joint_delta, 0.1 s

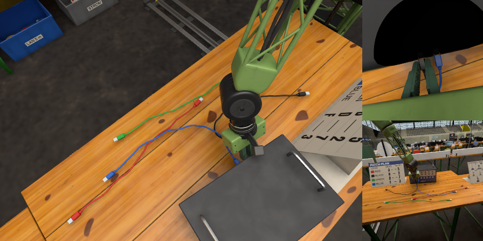R joints -13 58 97 59 27 -122, 900 290 54, 6 42 -91, 99 -15 0, 13. Torso joints 830. Base. Camera 1149 318 726, -25 -34 -91, -75 66 -4

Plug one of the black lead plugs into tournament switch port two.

R498500501501499500514 B500500500
